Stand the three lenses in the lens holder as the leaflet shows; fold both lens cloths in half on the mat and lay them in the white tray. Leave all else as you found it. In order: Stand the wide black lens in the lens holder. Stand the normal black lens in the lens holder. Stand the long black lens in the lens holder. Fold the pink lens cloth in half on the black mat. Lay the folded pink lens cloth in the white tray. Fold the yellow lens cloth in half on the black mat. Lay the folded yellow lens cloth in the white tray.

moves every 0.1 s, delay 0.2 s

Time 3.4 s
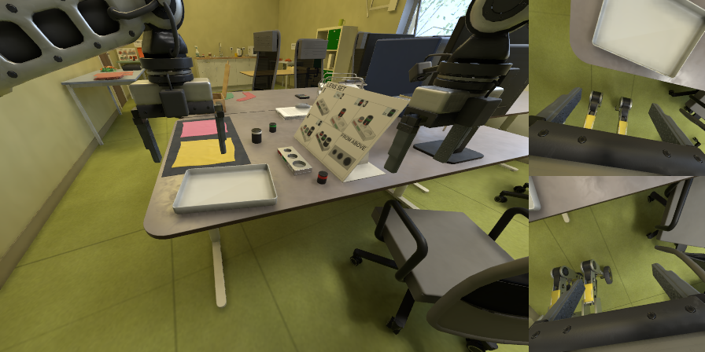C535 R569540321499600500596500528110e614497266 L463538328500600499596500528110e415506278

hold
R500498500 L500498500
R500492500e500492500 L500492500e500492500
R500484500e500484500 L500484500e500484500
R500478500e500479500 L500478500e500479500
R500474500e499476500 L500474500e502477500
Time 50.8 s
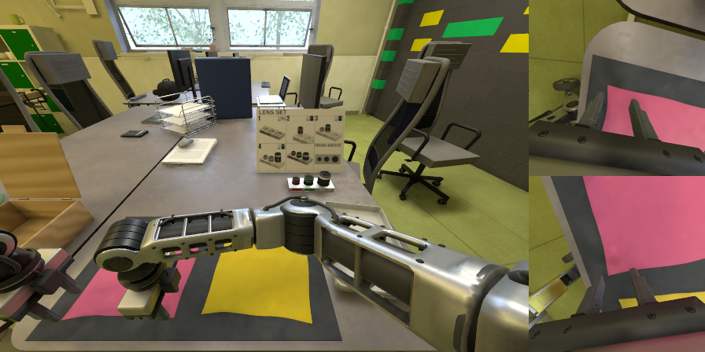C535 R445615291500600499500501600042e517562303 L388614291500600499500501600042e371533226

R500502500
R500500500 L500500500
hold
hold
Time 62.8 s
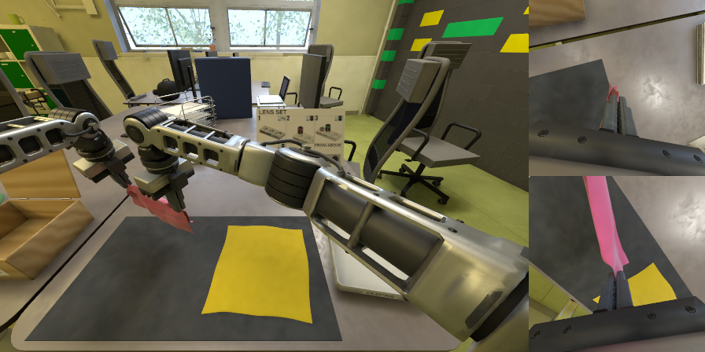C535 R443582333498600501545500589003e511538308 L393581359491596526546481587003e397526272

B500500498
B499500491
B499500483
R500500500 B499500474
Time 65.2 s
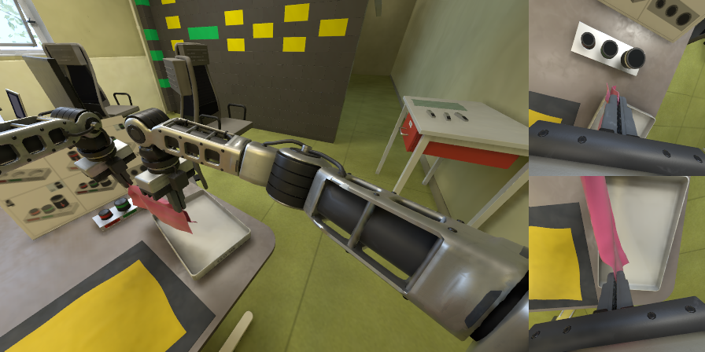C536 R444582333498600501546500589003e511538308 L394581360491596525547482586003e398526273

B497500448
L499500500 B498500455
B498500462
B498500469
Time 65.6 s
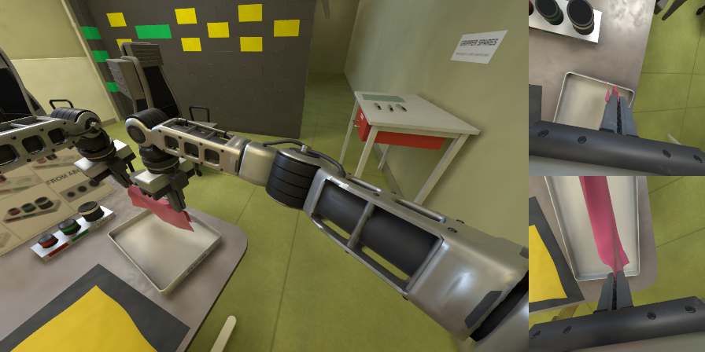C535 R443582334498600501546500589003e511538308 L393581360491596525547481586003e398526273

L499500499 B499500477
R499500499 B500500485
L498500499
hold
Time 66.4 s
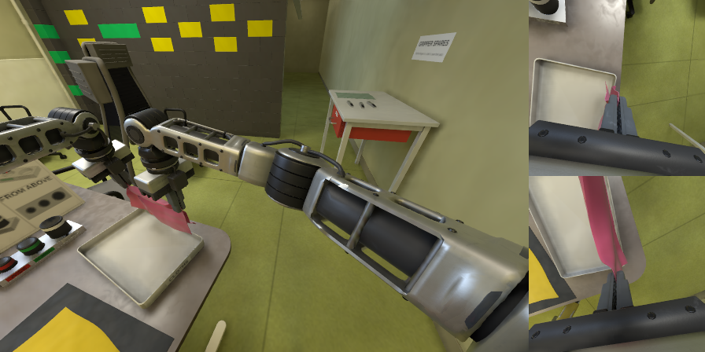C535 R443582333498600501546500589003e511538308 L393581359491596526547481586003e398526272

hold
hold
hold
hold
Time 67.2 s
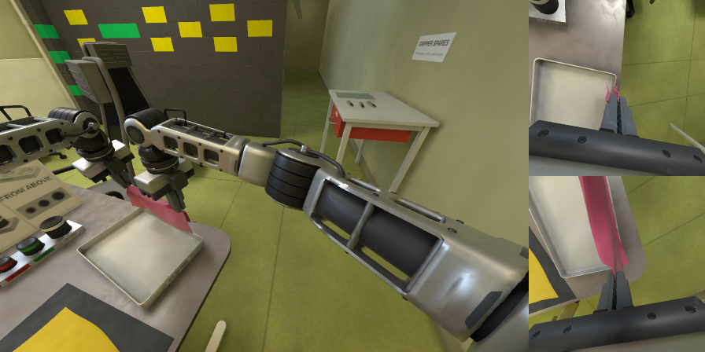C535 R443582333498600501546500589003e511538308 L393581359491596526547481586003e398526272

hold
hold
R498505497 L499505498499500500500
R496512494 L497512495497500499500
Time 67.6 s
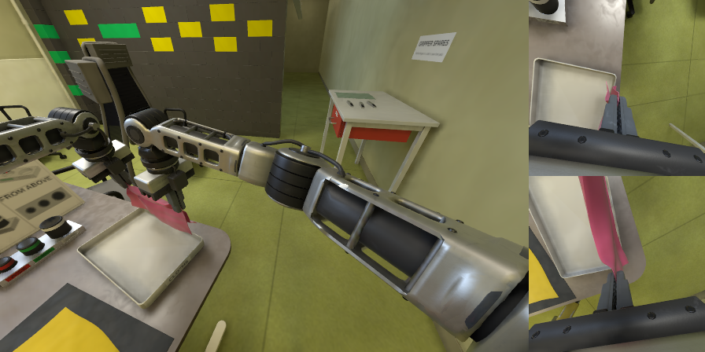C535 R443582333498600501546500589003e511538308 L393581359491596526547481586003e398526272

R493522488500501501500 L494523489495501499500
R491531483501501502500 L492530485493501499500
R489535480501501503500 L490535481493500498500
R488536478501500504500 L488536479493500498500
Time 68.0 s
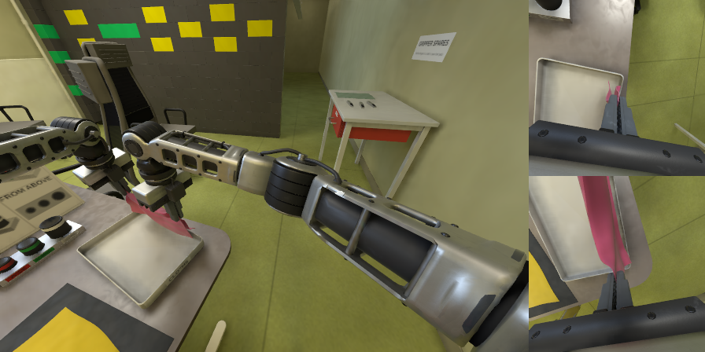C535 R440591329497600502546500589003e510544306 L391590355493598519547487587003e397530272

R487535476502500504500 L486536477493500498500
R487533475502500504500 L487534476492500497500
R487530475502500503500 L487530475493500497500
R488526475501500503514 L487525475494500498514
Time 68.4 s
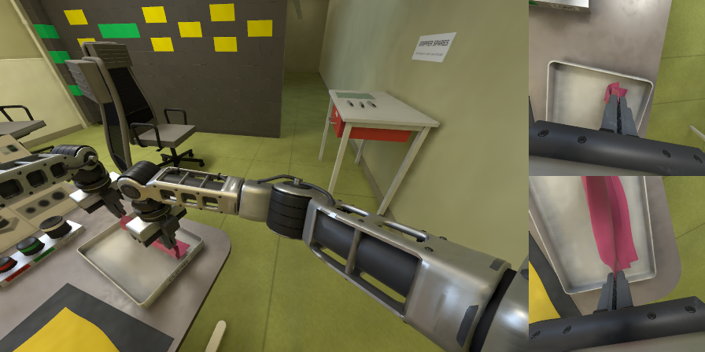C535 R435606318491600504546500589003e510554303 L385605345497600508547495588003e395537270

R488519476501500503504 L488519477495500498504
R490514480501500502510 L490514480496500498500
R492509485e496501495 L492509484
R494504488500500500506e495499496 L494504488499500500515
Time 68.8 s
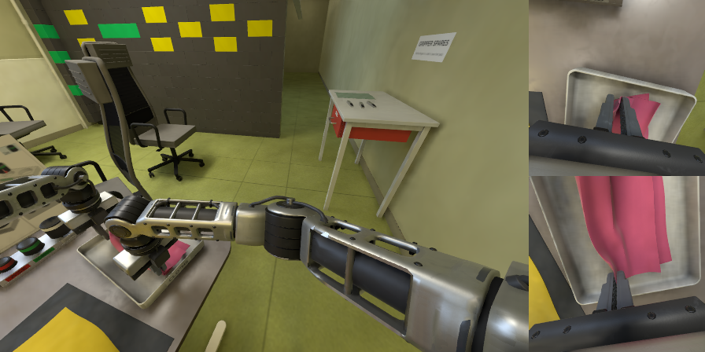C535 R430615308488599506546500589013e508560299 L380614335500600500547500589004e391541265

R495500490 L495501489
R495498491500500500503 L495498490500500500518
R495493492 L495492491
R496486492500500500509 L496485492500500500509
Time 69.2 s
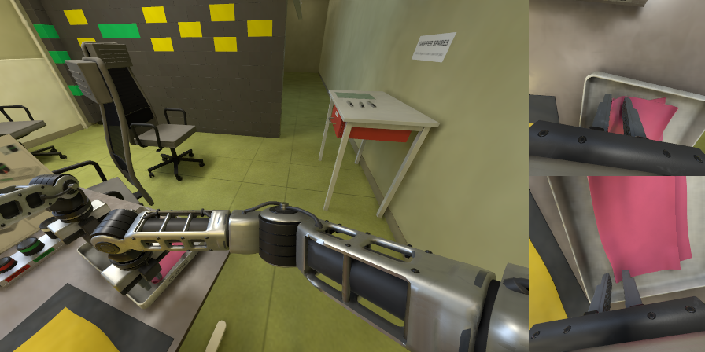C535 R427616303487599506546500589022e506559297 L377615330500600500547500588022e387541261

R497476494 L497476494
R500469496500500500510 L499470495500500499510
R506471495500497500500 L505470489500497499500
R514478494500493499500 L513477480499493500500
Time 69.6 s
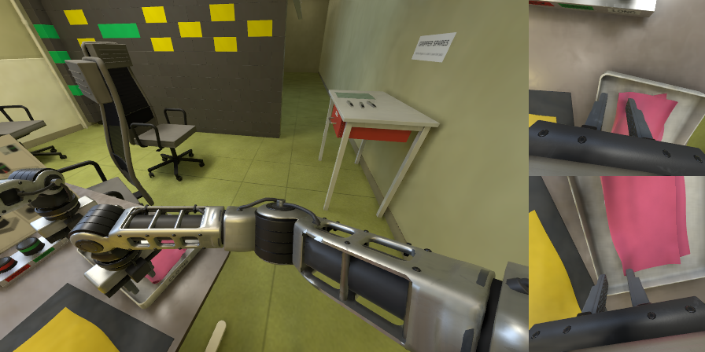C535 R426606301487599506546500589041e505556298 L376606327500600500547500588041e383536256

R525489495500488498500 L524488472499488500500
R535498497500485497500 L534498467500484500500
R541503499499483497500e533505519 L540503465500483500500
R542505500499482497504 L541505465499483500504e491496479
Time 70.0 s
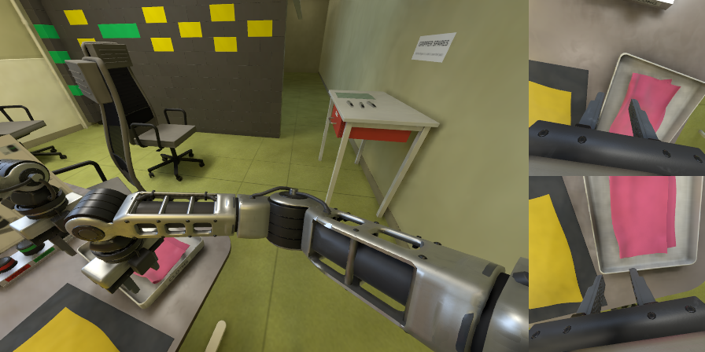C535 R436601299489599505532499595041e513556304 L386599316500600500531500595041e376532245

R542505500499482497500 L541505466499482499500
R541505499500482496500 L541505466500482499500
R541505499500482496497 L542506465500482499497
R542505499499482496500 L542506465499482499500
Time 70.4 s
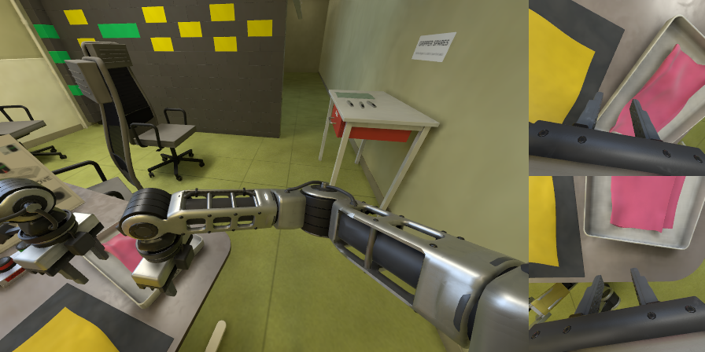C535 R454602298492600502505498600045e529558311 L403601301500600500505500600045e373531237

R543505500499483497500 L541506466499482500500
R542505500500483497500 L540505465500482500500
R540505499500483497500 L539505466500482499500
R537505499500484497500 L536504469500484499500e503503508
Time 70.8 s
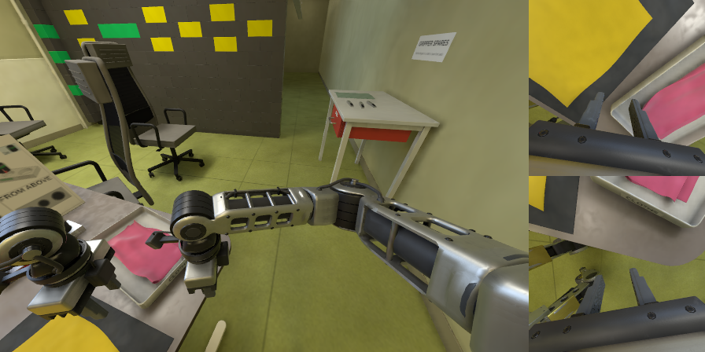C535 R473604298496600500478499598042e545559314 L421604285500600500479500598042e372533235

R528503500500488497500 L527503477499488500500
R517501500499493498500 L517501486499492500500
R508501500499497499500 L508501493
L502500498500499499500
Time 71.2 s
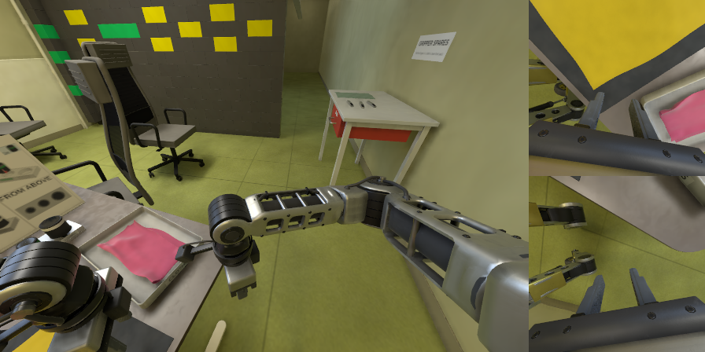C535 R485606298500600499460500592042e555558314 L433605275500600500461500592042e374534238

R500500500
hold
hold
hold
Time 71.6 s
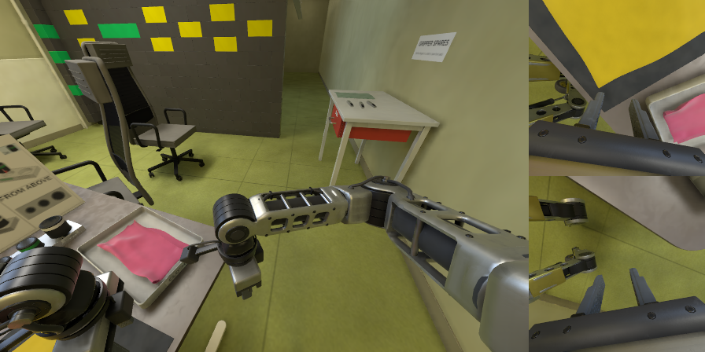C535 R486606298500600499460501592042e556558314 L433605274501600500460501592042e374534238

B500500503
B500500511
B500500522
R499500500 B500500534
B500500545
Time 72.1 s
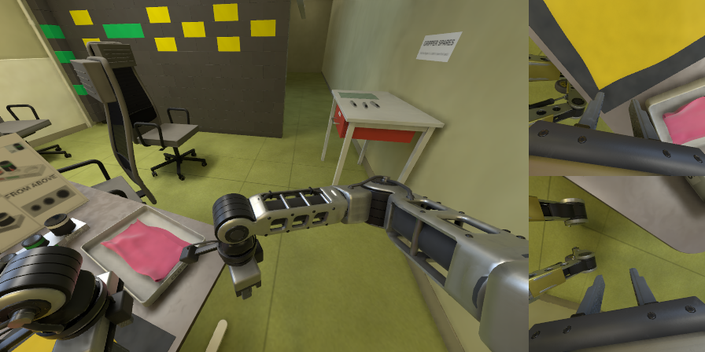C535 R486606298500600499460501592042e556558314 L433605274501600500460501592042e373534238

B500500555
B500500563
B500500569
L499500499 B500500573
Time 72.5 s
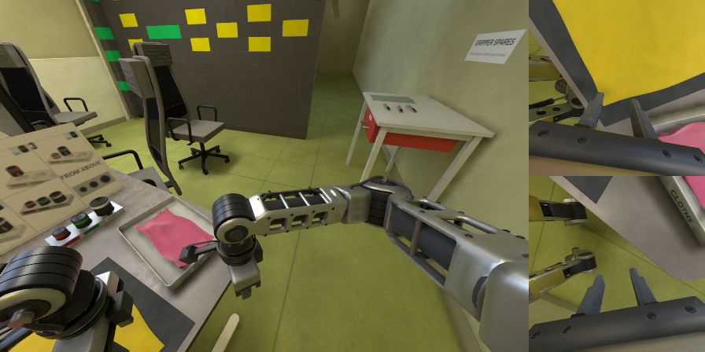C535 R486606298500600499460501592042e556558314 L433605274501600500460501592042e373534238

B500500576
R499500499 B500500577
B500500576
R500500500 B500500573
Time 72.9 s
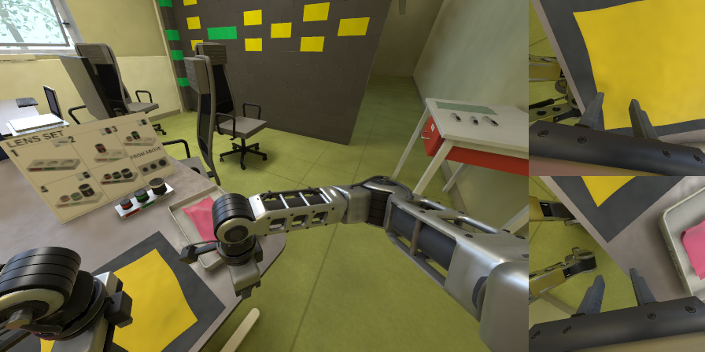C535 R485606298500600499460501592042e556558314 L433605274501600500460501592042e373534237

B500500568
B500500561
B500500553
L501500501 B500500543
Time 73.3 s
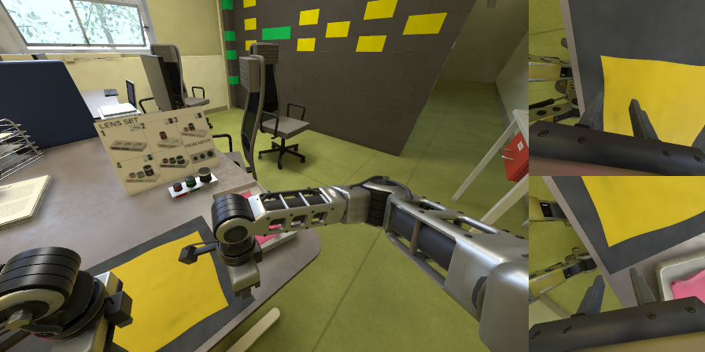C535 R486606298500600499460501592042e556558314 L433605274501600500460501592042e373534237

R501500500 B500500533
B500500522
B500500510
hold
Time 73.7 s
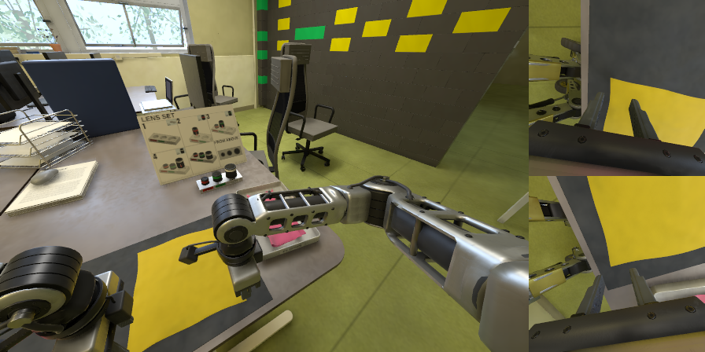C535 R486606298500600499460501592042e556558314 L433605274501600500460501592042e374534238

hold
R499506500 L500506501 B500500500
R498513501 L499512502
R498520501 L499520503
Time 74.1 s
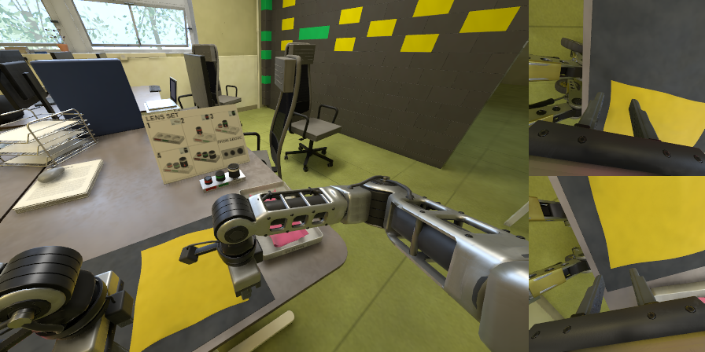C535 R486607298500600499460501592042e556558314 L433606275501600500460501592042e374535238

R498523501 L498524503
R499519501 L499519502
R499512501 L499511501
R500506500 L500505500
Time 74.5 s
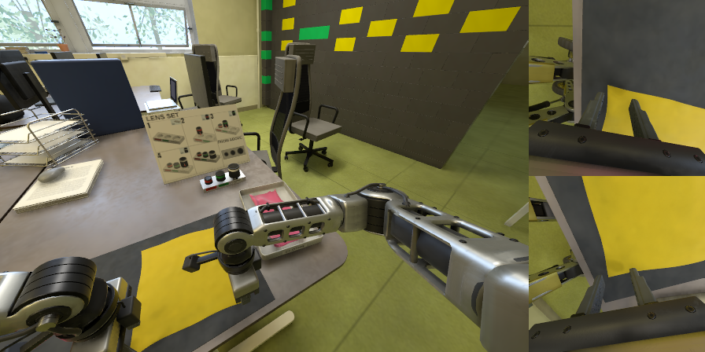C535 R485615298500600499460501592042e556562312 L433614276501600500460501592042e375539239

R500502500501500500500
hold
L500500500
R500500500 L500501500
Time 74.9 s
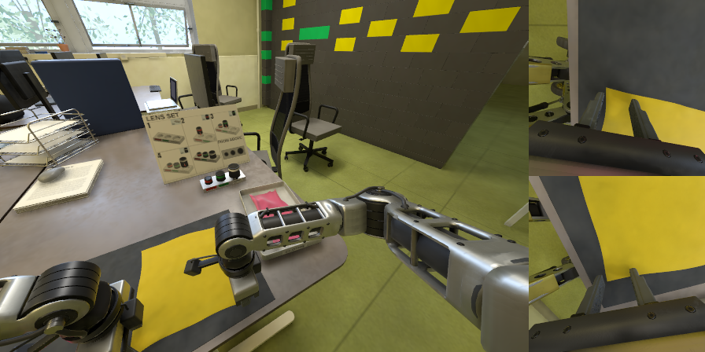C535 R485617298500600500460500592042e556562312 L433616276501600500460501592042e375539239

R499504500 L500505500
R499508500 L500509500
R500508500 L500508500
R500505500 L500504500
R500504500 L500503500
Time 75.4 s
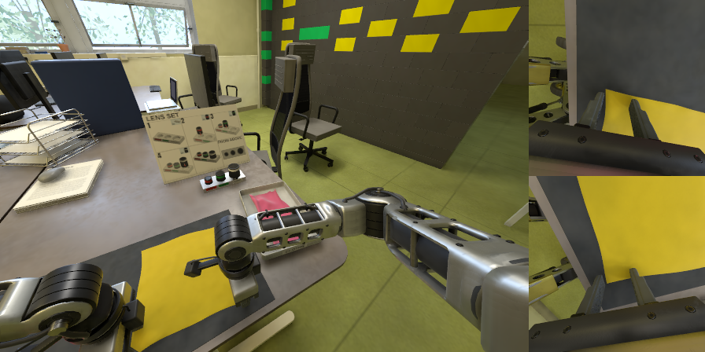C535 R485619298500600500460500592042e556563312 L433618276501600500460501592042e375541240

R500504501499500500490 L500503500500500500490
R499503502499500500490 L499503502500500500490
R499503502499500499492 L499503503499500500492
R499503504 L498502505
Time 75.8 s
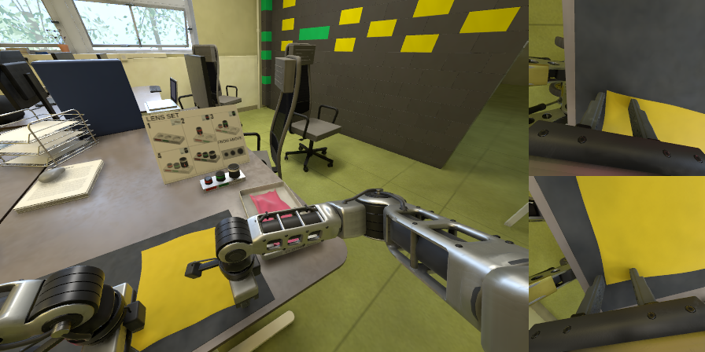C535 R484619299499600500460500592032e555563312 L433618276500600500460500592032e375541240

R498503504499500500492 L498502505500500500491
R498503506 L497502506
R498503505500500500493 L497502506500500500494
R497503506 L497502507
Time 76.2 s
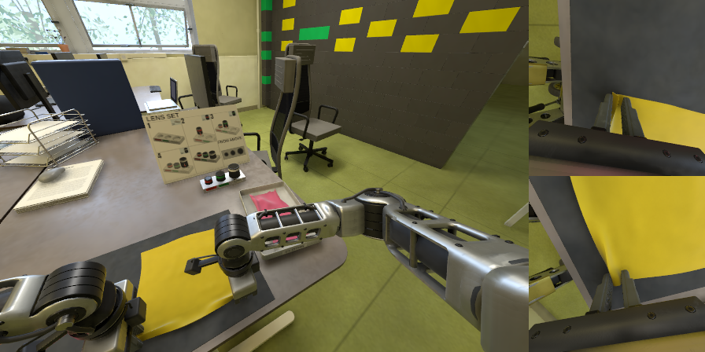C535 R484619300500600500460500592016e555563312 L432618278500600500460500592015e375541241

R498503506500500500495 L497502507500500500495
R498502507500500500495 L497502507501500500495
R498502507 L497502506
L497502505
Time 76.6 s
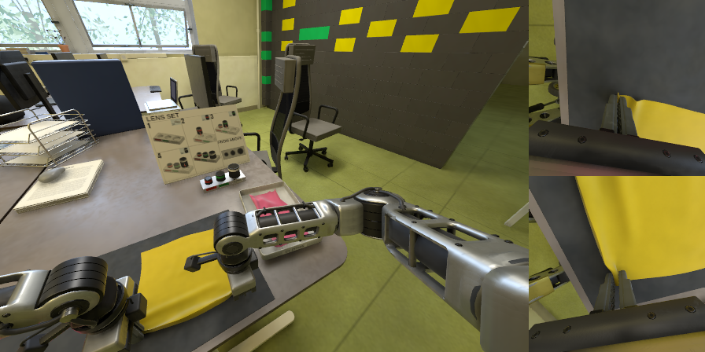C535 R483619302499600499460500591009e554563312 L431618280500600499460501592003e375541241

R499503503
hold
hold
R498497505 L498497504500500500500
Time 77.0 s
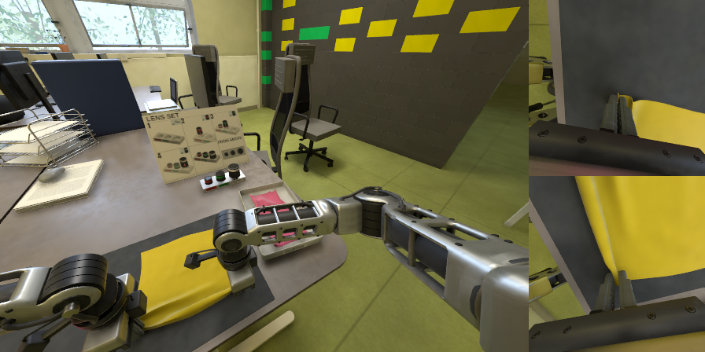C535 R482619303500600499460500591009e554563312 L431618280500600500460500592003e375540241

R497490508 L496490508
R495479512 L494479513
R492470518 L492471518
R488470528 L489471526
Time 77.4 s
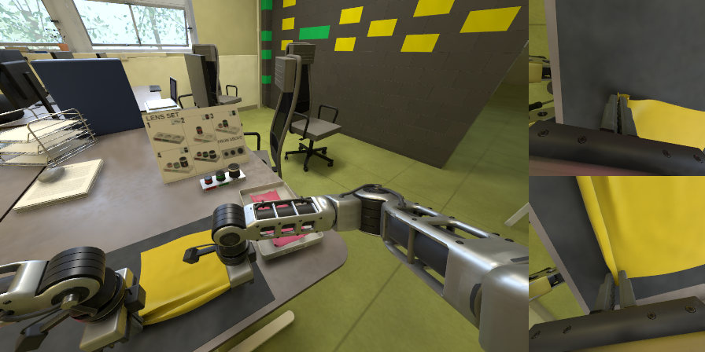C535 R481614306500600500460500592009e553560313 L429614283500600500460500592003e375538241

R484476536 L485475534
R481485541 L483484540
R480494544 L482495542
R480505544 L482506542e510500520
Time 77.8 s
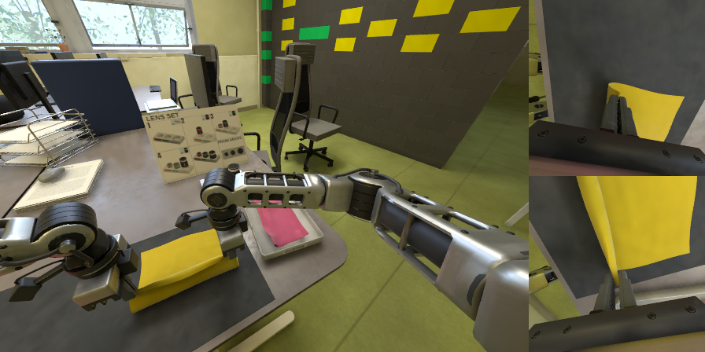C535 R475604321500600499460501592009e547553316 L423603297501600500460501592003e376534245

R482515542 L483515539e512505521
R485522535 L486521533e512508519
R488525527501500500514 L489524525501500500507
R492522519 L492521518
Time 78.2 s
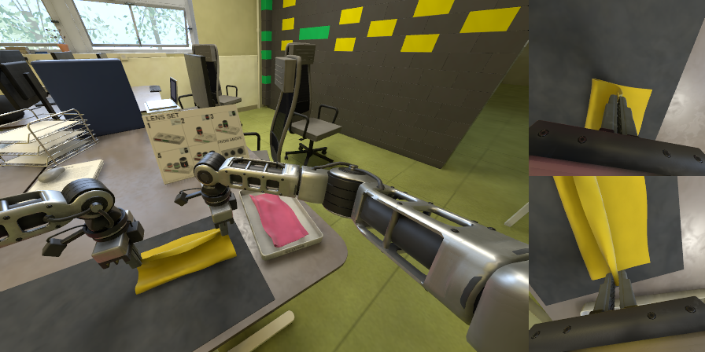C535 R467609338500600499460501592009e535552315 L416609314501600499460501592003e381536254

R494515514 L494515513501500500515
R496507510 L495507510
R496500508501500500509 L496500508500500500509
R497492506 L497492505
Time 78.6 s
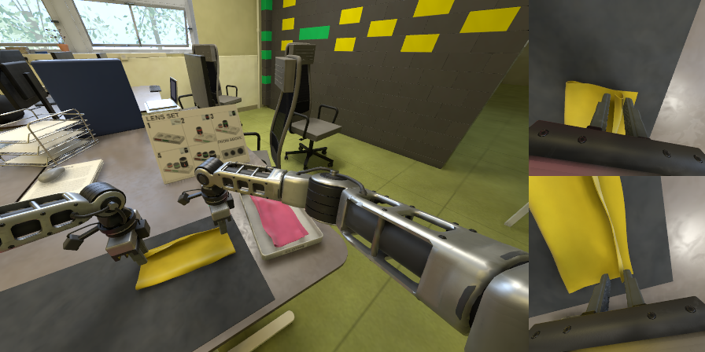C535 R464616345500600499460501592023e528553312 L413615321501600500460501592023e385539258

R499486502500500501505 L499485502500500501505
R505485489 L505484490
R512488474500501500504 L511488476500500500504
R517494462e532505507 L515494465
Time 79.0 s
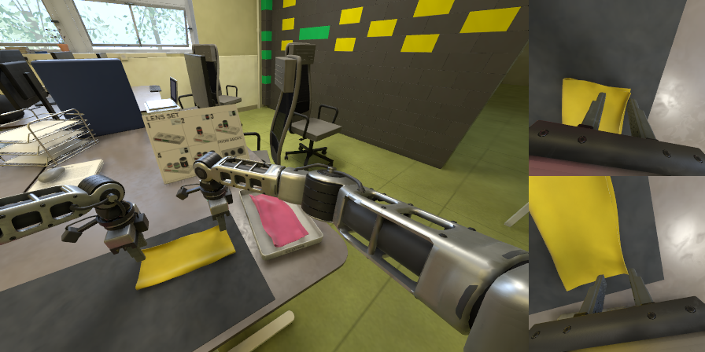C535 R464611345499600499460500591037e530551313 L414610320500600500460500592037e384537257

R518501458e531507504 L518501462
R515509466 L515509469
R510515477 L509514479
R505516488 L504514489
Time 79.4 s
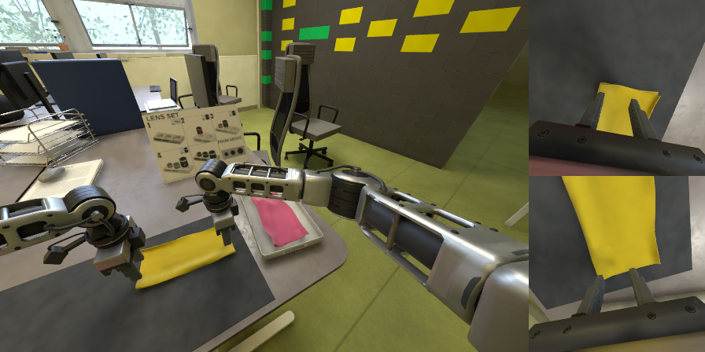C535 R471610329499600500460500592041e542554315 L420610306500600500460500592041e379536250

R501511497500500500504 L502511496500500500504
R500506500 L500506500
R500502500500500500497
hold
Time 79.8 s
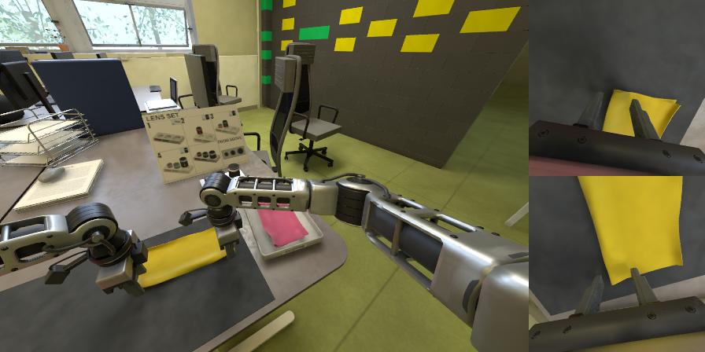C535 R472615326500600500460500592045e544557314 L421614303500600500460500592045e379538249

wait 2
L500500500500500500503
hold
L500500500500500500494
hold
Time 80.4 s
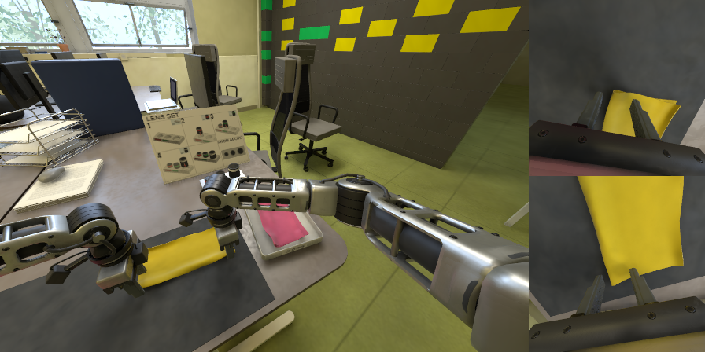C535 R472615326500600500460500592042e544557314 L421614303500600500460500592048e379538249

R501504502 L499504501
R504510505 L498510503
R505512505 L498512504
R502508503 L499507503
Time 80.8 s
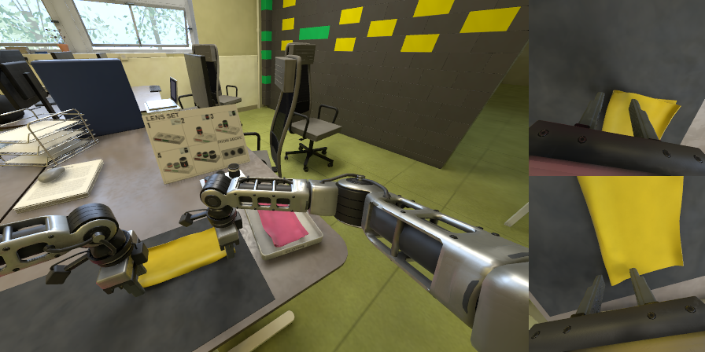C535 R473616327500600500460500592042e544558314 L421616303500600500460500592042e379539249

R500504500 L499504501
R500504500 L500504500
R500504501499499500492 L499503501500500500492
R499504502 L499503502
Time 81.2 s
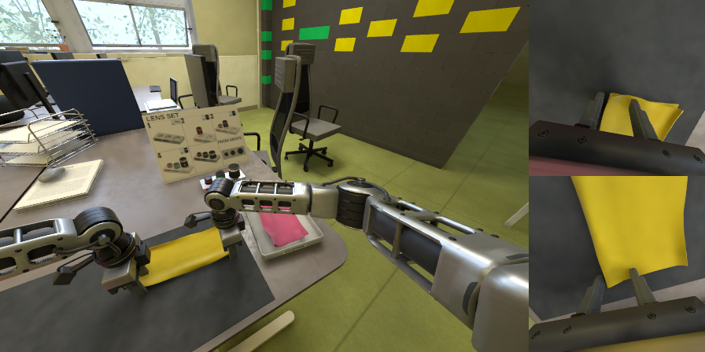C535 R473619328499600500461500592042e544559314 L420618305500600500460500592041e379540250

R498504504499500499485 L498503504499500499488
R498504504 L498503504
R498504504500500500492 L498503504499500500492
R498503505500500500500 L497503505
